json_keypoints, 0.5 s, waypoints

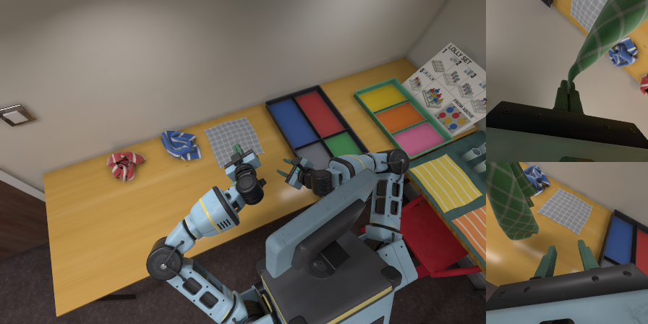R 517 -96 1036, 74 18 -64, 52 -76 39, 42. L 599 76 1167, 91 -20 -37, 1 89 -45, 2. Base. Camera 181 274 1943, 41 -22 -89, -41 -91 4
{"right": {"points": [427.2, -118.4, 1113.5, 500.6, -73.0, 1024.6, 532.6, -120.0, 1048.3]}, "left": {"points": [489.9, 99.9, 1211.2, 598.9, 85.9, 1161.8, 598.7, 66.3, 1171.8]}, "base": [0.0, 0.0, 0.000]}

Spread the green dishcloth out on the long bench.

{"right": {"points": [399.4, -102.1, 1057.3, 486.3, -41.4, 992.6, 510.9, -99.3, 1002.7]}, "left": {"points": [487.8, 87.4, 1226.0, 599.2, 76.2, 1181.7, 596.8, 56.5, 1185.2]}}
